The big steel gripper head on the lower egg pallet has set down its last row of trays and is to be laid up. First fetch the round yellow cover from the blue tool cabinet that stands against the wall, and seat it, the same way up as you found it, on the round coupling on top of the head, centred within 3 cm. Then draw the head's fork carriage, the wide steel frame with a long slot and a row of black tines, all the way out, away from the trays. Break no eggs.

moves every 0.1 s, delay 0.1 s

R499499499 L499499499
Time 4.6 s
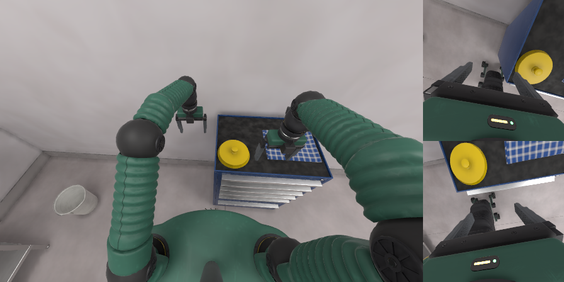C556 R560630317500600500600500500110e551540242 L477652368500600500600500500110e462565293 E500555

L503501497503501499500
L508504494506503498496
R500498498 L514507491510505497500
L519510489514506496500
L523511488517507495500
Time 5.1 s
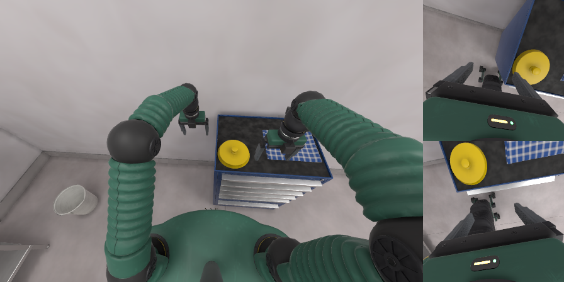C556 R560630317500600500600500500110e551540242 L481655366503599511600497495106e462560288 E500555

L524511488517508495496
L523512488517508495500
L523512488517508495500
L523511488517508495500
L523511488517508495496
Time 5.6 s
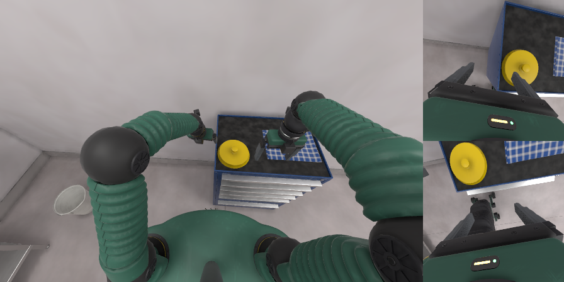C556 R561630317500600500600500500110e551540243 L495663360517589542597492477102e463551276 E500555

L523511487517508494500
L524510487517508494497
L524510487517508495500
L524511487517508495500
L523511487517507494500
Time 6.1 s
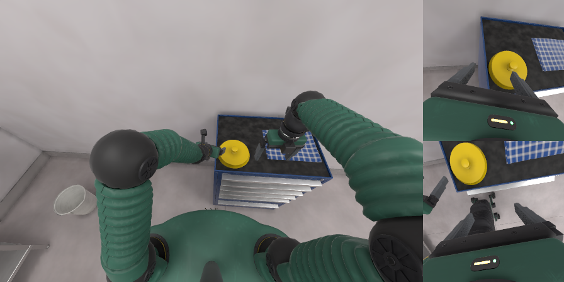C556 R561630318500600500600500500110e551540243 L507669354531573561592493462095e467552276 E500555

L524510487517507494496
L523509487516508495500
L522509487516508495500
L519507488514507495500e515530526
L514505491511505496500e508526522
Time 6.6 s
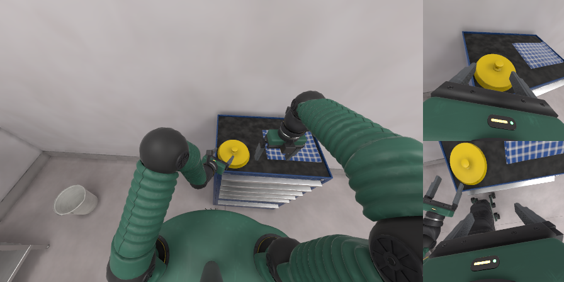C556 R560630318500600500600500500110e551540243 L520675347547548574585499447091e478565288 E500555

L508502494507502498500e503517514
L502500497503501499503e501508507
hold
L499498499500500499496
hold
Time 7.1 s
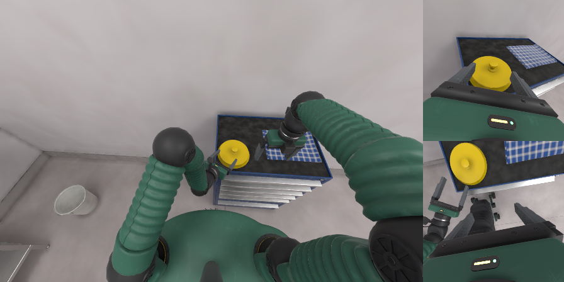C556 R560630318500600500600500500110e551540243 L522676346550543576584500445092e479570292 E500555

hold
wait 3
L498498498
L498497498
hold
hold
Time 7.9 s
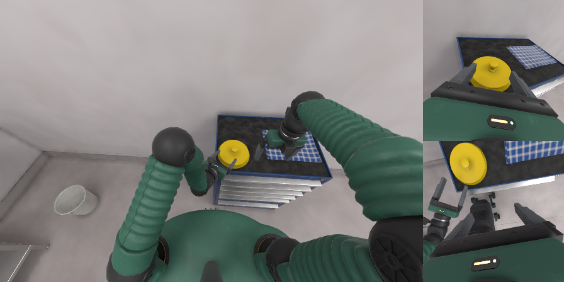C556 R560630318500600500600500500110e551540243 L522676346549542576584500445090e479569292 E500555

hold
L505505507500500500494
L512512516500500500486
L517518523
L519520526500500500496
L517517523
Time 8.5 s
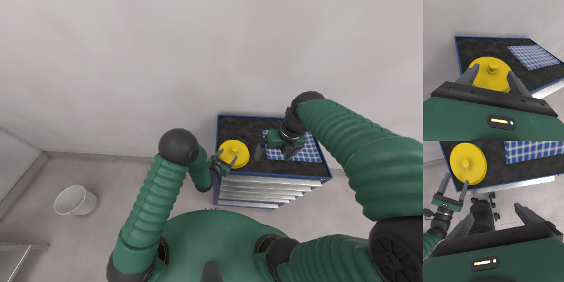C556 R560630318500600500600500500110e551540243 L527681352549542576584500446076e482575295 E500555

L513513519500500500497
L511510516
L510510515500500500497
L509509514
L508507513
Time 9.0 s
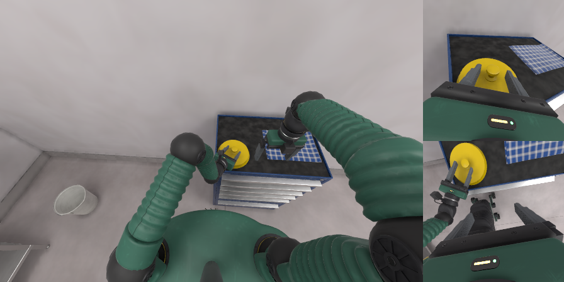C556 R560630318500600500600500500110e551540243 L535689363549542576584500446066e485584299 E500555

L505504507
hold
hold
L498498498500500500460
L499498499500500500460
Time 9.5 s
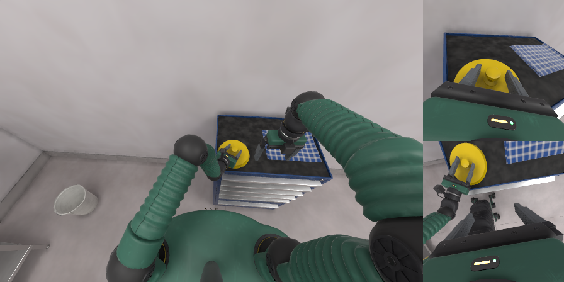C556 R560630317500600500600500500110e551540243 L537691367549542576584500446066e486588300 E500555

L499499500500500500460
L499499499500500500460
L499499499500500500490
L499499499500500500490
L499499499500500500490
hold
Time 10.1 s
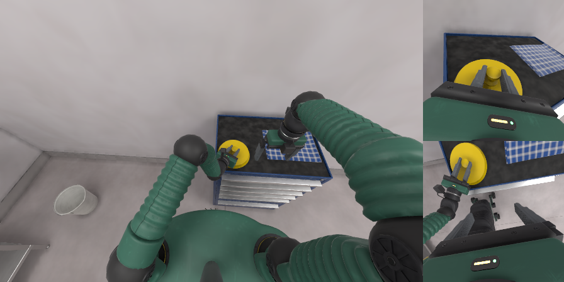C556 R560630318500600500600500500110e551540243 L537691367549542576584500446036e486588300 E500555

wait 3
R497498499 L499487499
R495498500 L499473499
R493498500 L497461501
R493499500 L492456502501499500500
R492499500 L481457508501496500500
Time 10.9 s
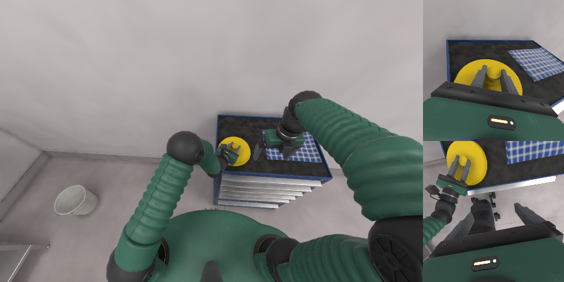C556 R558630318500600500600500500110e551540243 L536678367549543576584500446036e482576295 E500555

R492498501 L469461515500494499500
R491498502 L461465520500493499500
R490499502 L457468521501491500500
R489499502 L455469519501491500500
R490498502 L454470517500491500500
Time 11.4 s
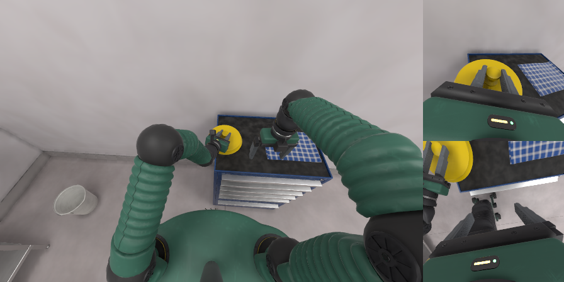C556 R555631319500600500600500500110e550540244 L519662376539542582590500456036e474565289 E500555

R490498501 L453470514500491500500
R490499501 L453470512501491500500
R491499501 L452470509501490500500
R492499501 L451470507500490500500
R493499501 L451471504500491500500
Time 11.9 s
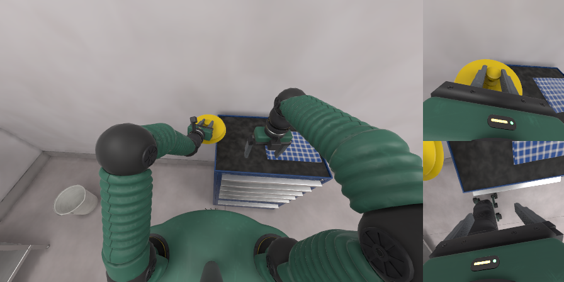C556 R550631321500600500600500500110e550540245 L494647383525542587596500472036e464555281 E500555

R494498500 L450472502500491500500
R494498500 L451473500500491500500
R495498500 L454475498501491500500
R496499500 L464479498501493500500
R497499500 L475485499500495500500
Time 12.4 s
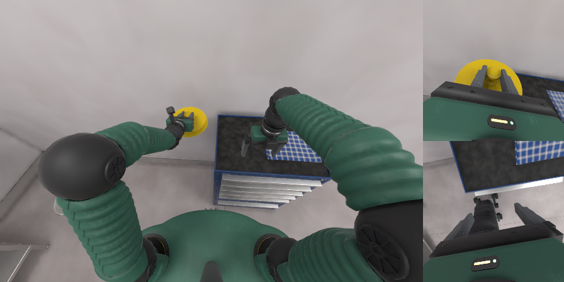C556 R548630322500600500600500500110e550540246 L469634384511542590599500488036e456547270 E500555

L487491499
hold
L500498499
hold
hold
hold
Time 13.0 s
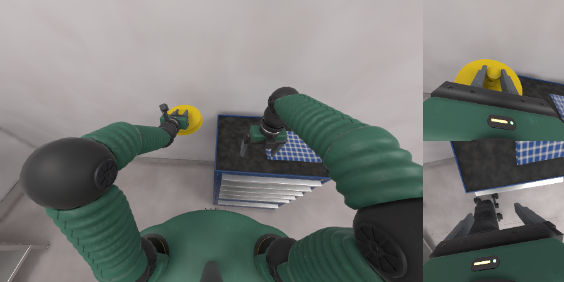C556 R547631322500600500600500500110e550540247 L464631384508543590600500491036e455546267 E500555

hold
R500498497 L501498498
hold
R500498497
R500498498
L500498499
hold
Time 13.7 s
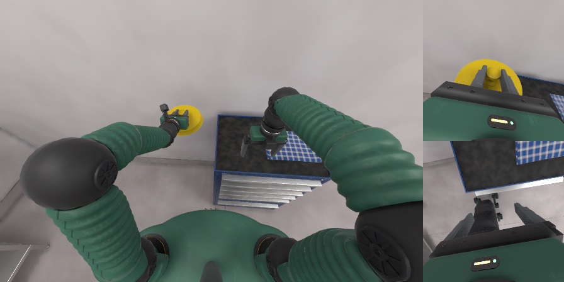C556 R547630322500600500600500500110e550540246 L464631384508543590600500491036e455546267 E500555

E502493
E510470
E520439
E529412
E532401
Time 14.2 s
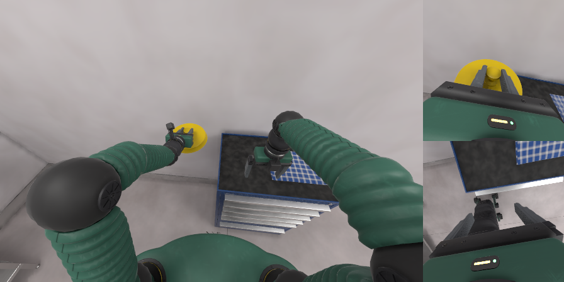C544 R553635315500600500600500493110e551545240 L475636383515543589599500484036e457550267 E504543

E529413
E519443
hold
hold
hold
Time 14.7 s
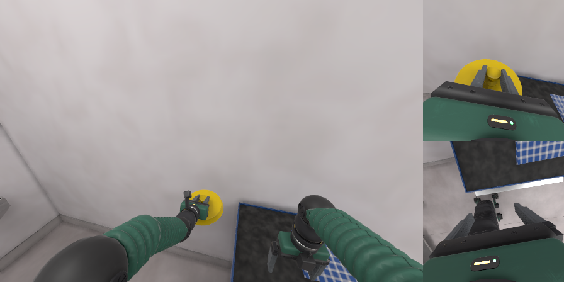C526 R562642307500600500599500483110e552552232 L491643382524543587597500474036e462558269 E510525

hold
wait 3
B500499498
B499498494
B499496489
B499494485
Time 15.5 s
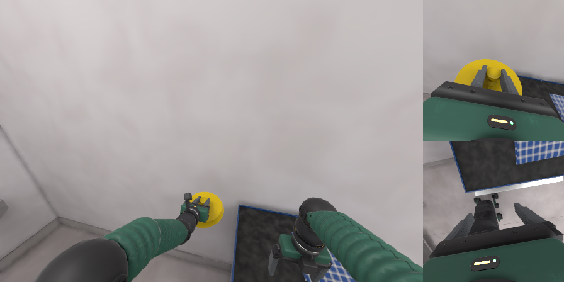C526 R562642307500600500598500483110e552552232 L492643382524543587596500474036e462558269 E510525

B498492480
B497491475
B497490471
B497488467
B497486463
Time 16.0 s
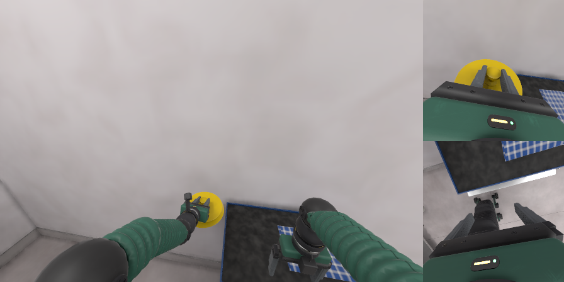C526 R562642307500600500598500483110e553552231 L492643382524543587596500474036e464558269 E510525

B496485459
B495483455
B495482451
B494480447
B494479443
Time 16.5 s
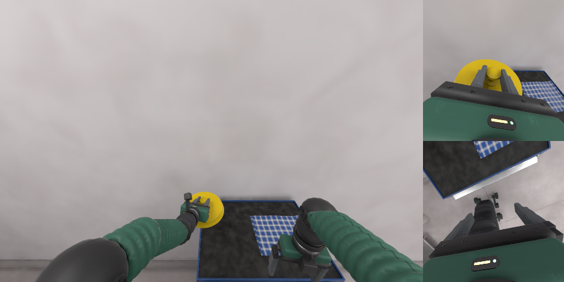C526 R562642307500600500598500483110e554552230 L492643382524543587596500474036e465558269 E510525

B494478440
B493477437
B492476434
L501497497501500500500 B492475431
B492474429
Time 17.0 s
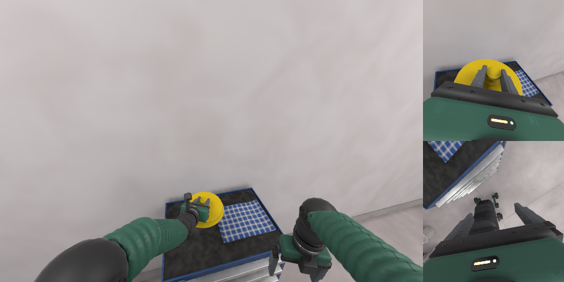C526 R562642306500600500598500483110e552552231 L492643382524543587597500474036e462558269 E510525

B492473427
B492472424
B491471422
B490471421
B491471419
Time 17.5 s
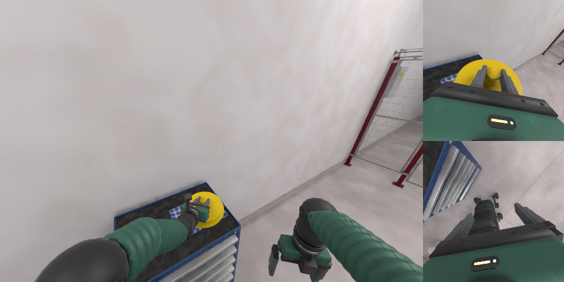C526 R562642306500600500598500483110e552552231 L492643382524542587597500474036e462558269 E510525

B491470418
B490470417
B490470417
B490469417
B490469416
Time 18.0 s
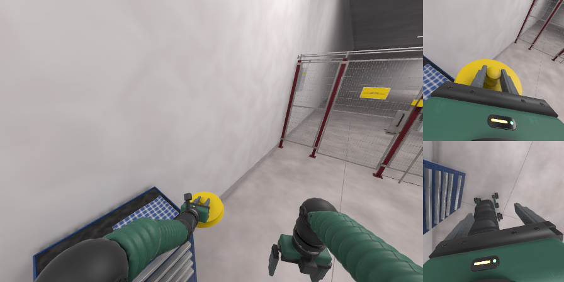C526 R562642306500600500598500483110e552552231 L492643382524542588597500474036e462558269 E510525

B490469416
B490470417
B491470417
B491470418
B491470419
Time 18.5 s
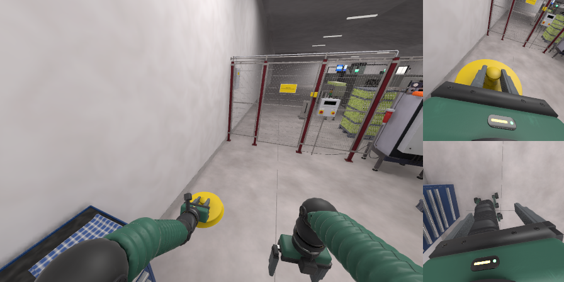C526 R562642307500600500598500483110e551552232 L491643382524542588597500474036e461558269 E510525

B490471421
B491472423
B491473424
B491473426
B492474429
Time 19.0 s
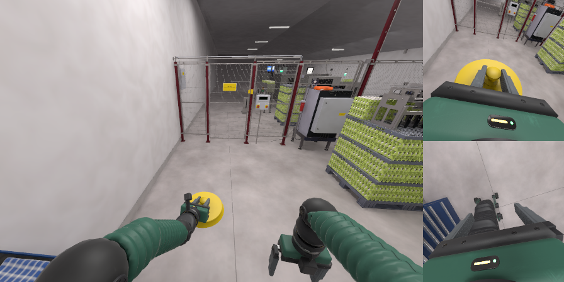C526 R562642307500600500598500483110e553552229 L491643382524542588597500474036e464558269 E510525

B493475431
B493476434
B493477437
B493478440
B494479443
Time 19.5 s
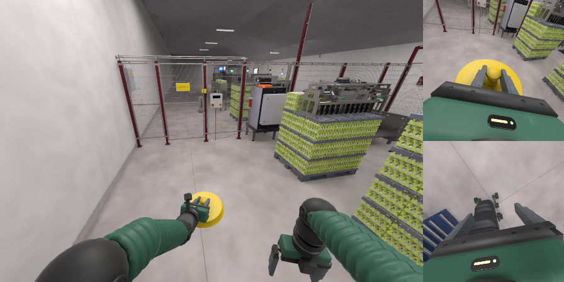C526 R562642307500600500598500483110e553552230 L491643382524542588597500474036e464558269 E510525

B494480447
B495482451
B495483455
B496485458
B496486462
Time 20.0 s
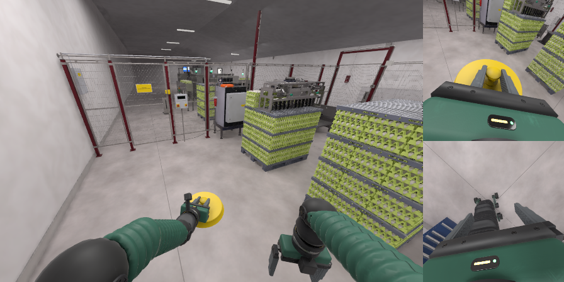C526 R562642307500600500598500483110e551552232 L491643382524542588597500474036e461558269 E510525

B497488467
B497489471
B498491475
B498493480
B498494485
